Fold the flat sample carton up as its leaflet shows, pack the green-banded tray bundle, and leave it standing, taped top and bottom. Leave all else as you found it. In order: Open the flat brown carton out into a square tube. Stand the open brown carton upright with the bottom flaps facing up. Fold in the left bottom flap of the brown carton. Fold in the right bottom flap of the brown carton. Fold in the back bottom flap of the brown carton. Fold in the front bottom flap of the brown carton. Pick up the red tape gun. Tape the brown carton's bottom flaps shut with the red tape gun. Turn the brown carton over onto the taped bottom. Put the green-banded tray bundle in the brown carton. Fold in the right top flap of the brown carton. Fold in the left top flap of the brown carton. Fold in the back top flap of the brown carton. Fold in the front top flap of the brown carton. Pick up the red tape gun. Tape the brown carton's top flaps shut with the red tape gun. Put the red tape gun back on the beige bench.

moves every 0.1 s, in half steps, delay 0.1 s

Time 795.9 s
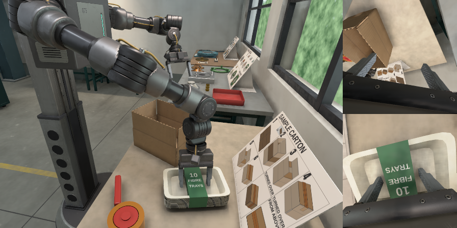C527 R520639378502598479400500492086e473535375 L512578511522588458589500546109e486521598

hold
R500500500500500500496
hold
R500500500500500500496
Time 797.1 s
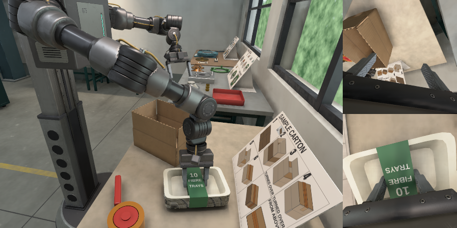C527 R520639378502598479400500492062e473535375 L512578511522588458589500546109e486521598

hold
R500498500500500500496
hold
hold
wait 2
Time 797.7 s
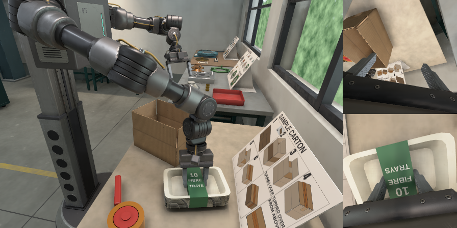C527 R520639378502598479400500492060e473535375 L512578511522588458589500546109e486521598

hold
hold
hold
R499498502
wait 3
R500470500
R500440500
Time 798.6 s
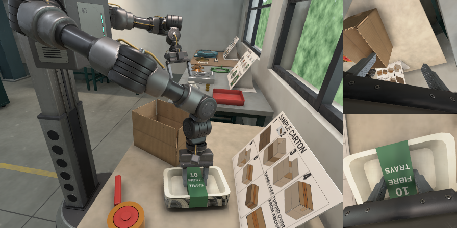C527 R520638378502598479400500492060e473534375 L512578511522588458589500546109e486521598

R503410499
R502404501500498500500
R506416511503484499500e501438475
R510436525505470498500
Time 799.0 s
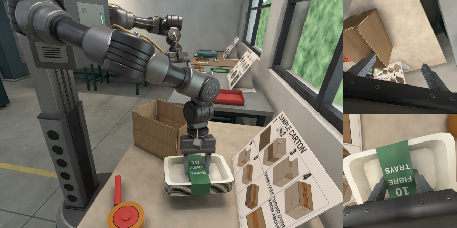C527 R521620379503598480401501489060e473523368 L512578510522588458589500546109e486521598

R511450537505460498500
R511452539505460498500
R509450538505460498500
R507446537505458498500
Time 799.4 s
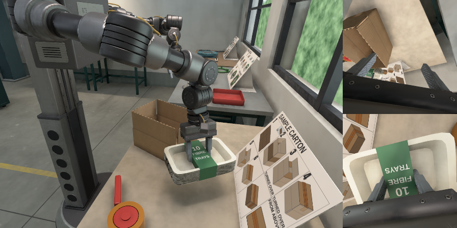C527 R523611386510598485407504463060e472515366 L512578511522588458589500546109e486521598

R504444540503458499500
R501442541503458499500
R501444541503458499500
R502446539503458499500
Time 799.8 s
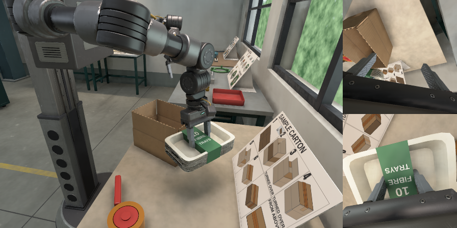C527 R524600394514598490422505438060e472508364 L512578511522588458589500546109e486521598

R499448540503458499500
R497448542501458498500
R494452543501460498500
R493454545501460498500
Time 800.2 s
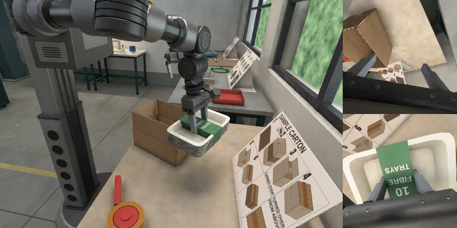C527 R524590402518598496442507419060e472502364 L512578510522588458589500546109e486521598

R486464546500458500500e500468504
R483470545500458500500
R479480543498460499500
R478484545498460499500
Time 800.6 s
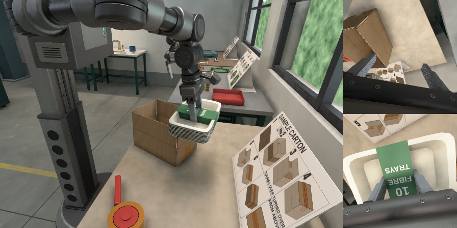C527 R521584410519598500467507406060e472497365 L512578511522588458589500546109e486521598

R474490546496458500500
R470494549496458500500
R469498548496458500500
R470498550498458499500
